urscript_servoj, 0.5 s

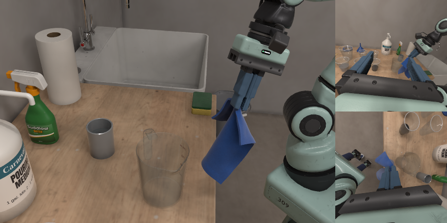R joints 43 -45 30 116 16 71 101, 218 -194 283, 38 6 -92, 80 -53 29, 5. L joints -54 -46 -21 134 28 22 118, 230 76 378, 54 -84 -7, -84 -54 1, 94. Torso joints 305. Camera 666 134 643, -51 -63 -59, -79 61 3
servoj([0.7585, -0.7829, 0.5302, 2.0232, 0.2714, 1.2437, 1.7544]) # right
rq_move(241) # right
servoj([-0.9451, -0.7950, -0.3647, 2.3450, 0.4968, 0.3910, 2.0513]) # left
rq_move(0) # left
set_torso([0.305])

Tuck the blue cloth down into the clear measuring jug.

rq_move(236) # right
